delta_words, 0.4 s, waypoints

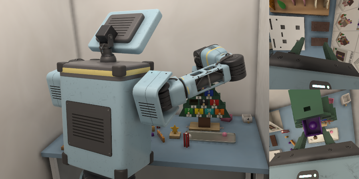R 347 470 1570, 10 90 42, 97 1 -26, 49. L -141 573 1633, -28 95 14, 45 0 89, 62. Base. Camera 765, -2 28 96, 100 8 0

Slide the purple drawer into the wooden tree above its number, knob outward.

R right 2 away 9 tipaway 0 close 5 L down 1 near 1 B500500500
